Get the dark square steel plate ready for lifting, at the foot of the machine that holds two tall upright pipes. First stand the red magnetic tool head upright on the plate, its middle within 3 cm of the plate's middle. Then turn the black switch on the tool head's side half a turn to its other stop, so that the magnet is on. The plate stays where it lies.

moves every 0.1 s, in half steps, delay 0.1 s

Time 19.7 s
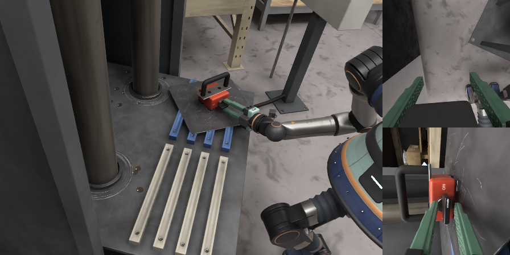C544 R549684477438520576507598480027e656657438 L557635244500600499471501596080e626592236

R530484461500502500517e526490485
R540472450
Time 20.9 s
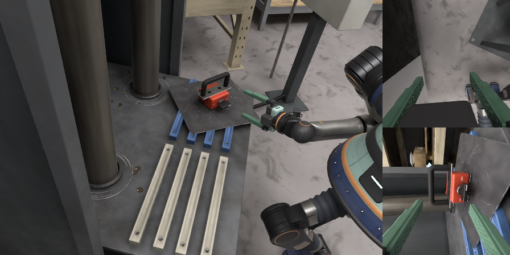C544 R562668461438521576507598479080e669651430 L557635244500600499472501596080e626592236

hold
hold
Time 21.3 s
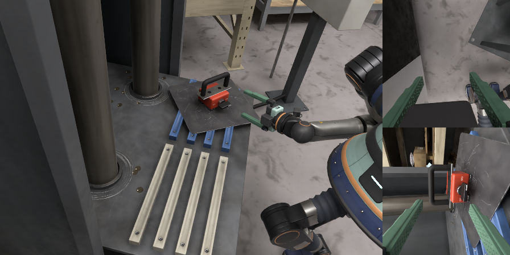C544 R562668461438521576507598479080e669651430 L557635244500600499472501596080e626592236

done
